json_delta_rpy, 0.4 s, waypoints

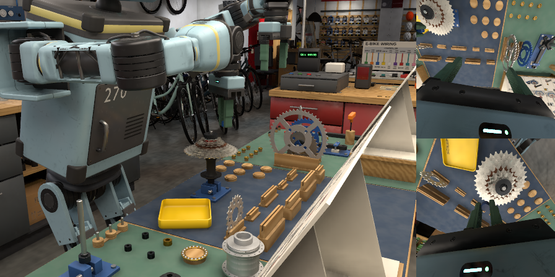R 402 14 219, 0 0 -100, -79 61 0, 18. L 458 229 351, 0 0 -100, 18 98 0, 100. Camera 833 -931 451, -44 86 -26, 89 45 0

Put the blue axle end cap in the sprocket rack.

{"right": {"position": {"x": 49.6, "y": -16.0, "z": -6.1}, "rotation": {"roll": -0.1, "pitch": 0.1, "yaw": -16.2}, "grip": 0.00}, "left": {"position": {"x": -13.7, "y": -23.8, "z": -15.0}, "rotation": {"roll": 0.0, "pitch": 0.0, "yaw": -12.7}, "grip": 0.84}}
